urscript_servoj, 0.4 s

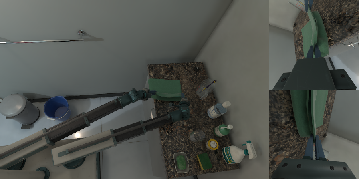R joints 77 156 156 48 -61 16, 392 -941 940, 75 -32 -59, 58 -11 80, 6. L joints -67 196 195 -2 -36 -53, 434 -737 939, 33 -74 -59, -71 22 -67, 6. Torso joints 592. Camera -75 -443 2075, 43 -12 -90, -12 -99 7
servoj([1.3389, 0.156, 0.156, 0.8413, -1.0699, 0.2745]) # right
rq_move(236) # right
servoj([-1.1748, 0.196, 0.195, -0.0343, -0.6315, -0.9294]) # left
rq_move(236) # left
set_torso([0.592])

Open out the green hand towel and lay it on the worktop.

servoj([1.3411, 0.156, 0.156, 0.8501, -1.0678, 0.2680]) # right
rq_move(240) # right
servoj([-1.1743, 0.195, 0.194, -0.0291, -0.6215, -0.9300]) # left
rq_move(240) # left
set_torso([0.579])
